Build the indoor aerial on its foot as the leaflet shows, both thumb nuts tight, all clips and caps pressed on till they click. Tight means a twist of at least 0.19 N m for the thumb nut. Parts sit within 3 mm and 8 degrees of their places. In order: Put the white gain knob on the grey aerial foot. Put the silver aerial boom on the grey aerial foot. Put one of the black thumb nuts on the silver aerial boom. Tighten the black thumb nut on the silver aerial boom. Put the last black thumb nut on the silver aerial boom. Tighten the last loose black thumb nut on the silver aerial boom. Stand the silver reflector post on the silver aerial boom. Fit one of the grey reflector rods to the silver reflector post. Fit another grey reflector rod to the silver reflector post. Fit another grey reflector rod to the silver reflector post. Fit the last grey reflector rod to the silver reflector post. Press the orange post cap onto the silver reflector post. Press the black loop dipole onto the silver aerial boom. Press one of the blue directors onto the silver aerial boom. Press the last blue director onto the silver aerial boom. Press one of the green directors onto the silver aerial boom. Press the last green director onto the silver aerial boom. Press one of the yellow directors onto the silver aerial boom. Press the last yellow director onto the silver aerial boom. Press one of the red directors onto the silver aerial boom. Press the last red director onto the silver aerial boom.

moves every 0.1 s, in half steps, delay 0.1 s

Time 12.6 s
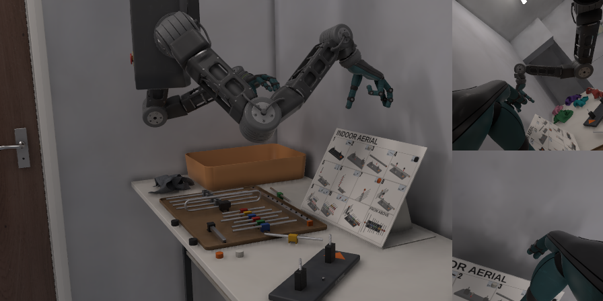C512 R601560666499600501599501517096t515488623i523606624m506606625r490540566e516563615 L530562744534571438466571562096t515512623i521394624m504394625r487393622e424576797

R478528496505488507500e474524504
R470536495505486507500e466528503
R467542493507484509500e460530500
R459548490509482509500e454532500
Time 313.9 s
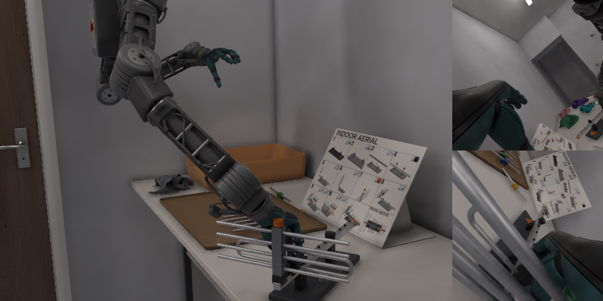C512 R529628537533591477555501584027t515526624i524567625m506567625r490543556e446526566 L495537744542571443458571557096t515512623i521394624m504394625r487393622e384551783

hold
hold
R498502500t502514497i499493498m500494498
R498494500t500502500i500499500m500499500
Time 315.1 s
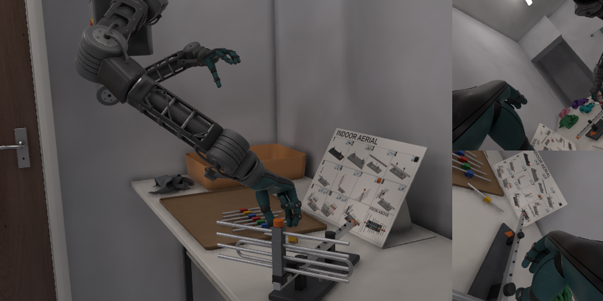C512 R527614555528594482578489562034t515523624i524572625m506571625r490541561e428517562 L495537744542571443458571557096t515512623i521394624m504394625r487393622e384551783

R504554522506514499500
R501524508
hold
hold
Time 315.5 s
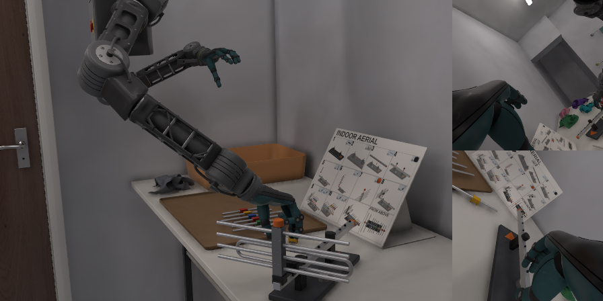C512 R528623560527595483583486554034t515523624i524572625m506571626r490540565e428523566 L495537744542571443458571557096t515512623i521394624m504394625r487393622e384551783

hold
Re493508507
Re486522519
Re481534528
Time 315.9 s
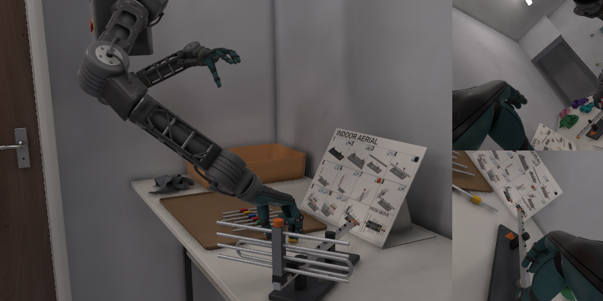C512 R528623560527595484583486554034t515523624i524572625m506571626r490540566e427525567 L495537744542571443458571557096t515512623i521394624m504394625r487393622e384551783

R502500502e481540536
R502498500e482544542
Re484548547
Re487550553
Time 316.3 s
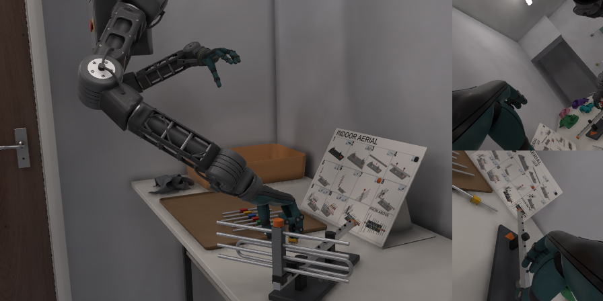C512 R528622560527595484583486554034t515523624i524572625m506571626r490540566e423534576 L495538744542571443458571557096t515512623i521394624m504394625r487393622e384551783

Re493552558
Re500550560
Re503540549
R500500498
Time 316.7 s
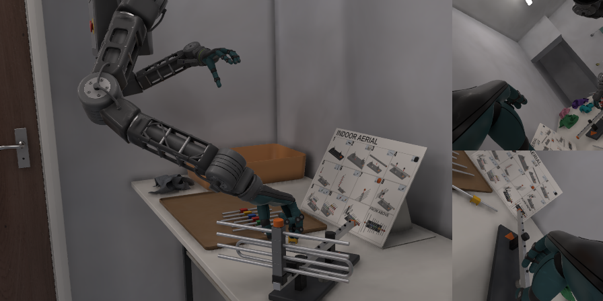C512 R528623560527595484583486554034t515523624i524572625m506571626r490540566e422544588 L495537744542571443458571557096t515512623i521394624m504394625r487393622e384551783

hold
hold
hold
hold
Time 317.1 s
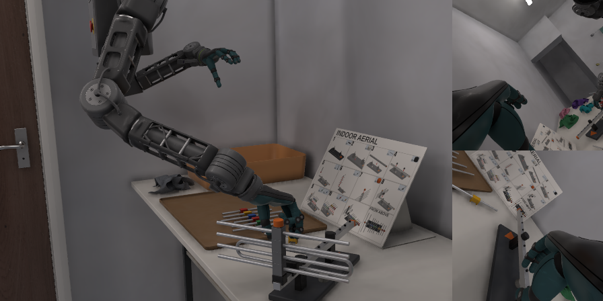C512 R528623560527595484583486554034t515523624i524572625m506571626r490540566e422545588 L495538744542571443458571557096t515512623i521394624m504394625r487393622e384551783

Re498488484
Re496468461
R500500500e499454446
Re503450444
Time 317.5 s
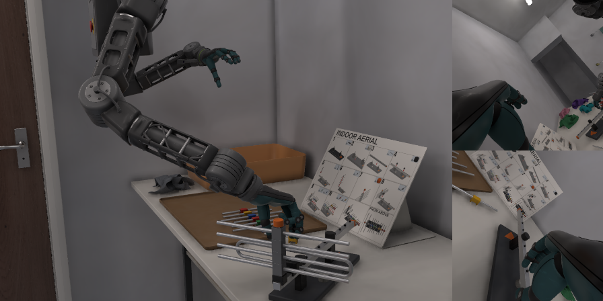C512 R528623560527595484583486554034t515523624i524572625m506571626r490540566e422539581 L495537744542571443458571557096t515512623i521394624m504394625r487393622e384551783

Re509452449
Re512454453
R500500500e516456457
Re517460463
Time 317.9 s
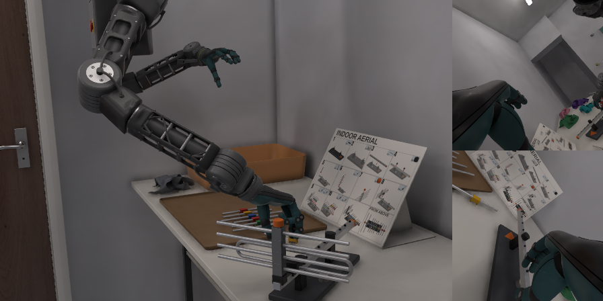C512 R528623560527595483583486554034t515523624i524572625m506571626r490540566e425529571 L495538744542571443458571557096t515512623i521394624m504394625r487393622e384551783

Re519464468
R498498502e517466471
R499486514504508500500e509460473
R497470530508518501500e503450470
